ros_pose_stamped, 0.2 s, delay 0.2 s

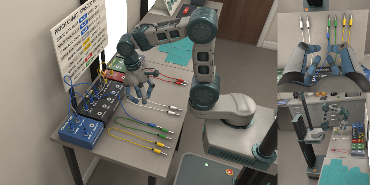R 467 97 985, -26 2 -97, 71 68 -18, 33, tips 0 -26 157, 26 0 157, 0 26 158, -27 0 157. Base. Camera 215 845 1758, 24 -69 -68, -94 -35 2
pose: {position: {x: 0.4670, y: 0.0973, z: 0.9854}, orientation: {x: -0.398, y: -0.908, z: 0.044, w: 0.124}}
gripper: {position: 0.0332}
thumb: {thumb_x: 0.0000, thumb_y: -0.0262, thumb_z: 0.1574}
index: {index_x: 0.0264, index_y: 0.0000, index_z: 0.1575}
middle: {middle_x: 0.0000, middle_y: 0.0259, middle_z: 0.1575}
ring: {ring_x: -0.0267, ring_y: 0.0000, ring_z: 0.1574}
base: {forward: 0.0000, left: 0.0000, turn_left: 0.000}

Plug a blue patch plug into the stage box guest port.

pose: {position: {x: 0.4300, y: 0.0855, z: 0.9623}, orientation: {x: -0.393, y: -0.881, z: 0.091, w: 0.248}}
gripper: {position: 0.0335}
thumb: {thumb_x: 0.0000, thumb_y: -0.0258, thumb_z: 0.1576}
index: {index_x: 0.0258, index_y: 0.0000, index_z: 0.1577}
middle: {middle_x: 0.0000, middle_y: 0.0259, middle_z: 0.1576}
ring: {ring_x: -0.0265, ring_y: 0.0000, ring_z: 0.1576}
base: {forward: 0.0002, left: 0.0000, turn_left: 0.000}
